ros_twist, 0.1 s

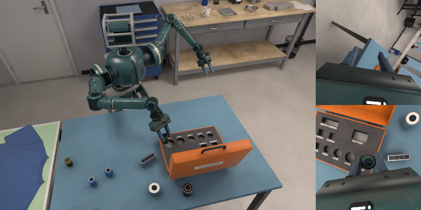R 644 -142 941, 49 4 -87, 8 -100 0, 38. L 357 523 918, 70 0 -71, 71 -1 70, 60. Base. Camera 1195 -593 1857, -59 43 -69, 61 79 -3

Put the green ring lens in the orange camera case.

right_twist: {linear: {x: 0.000, y: 0.000, z: 0.000}, angular: {x: 0.00, y: 0.00, z: 0.00}}
right_gripper: {position: 0.032}
left_twist: {linear: {x: 0.000, y: 0.000, z: 0.000}, angular: {x: 0.00, y: 0.00, z: 0.00}}
left_gripper: {position: 0.060}
cmd_vel: {linear: {x: 0.033, y: 0.023}, angular: {z: 0.06}}
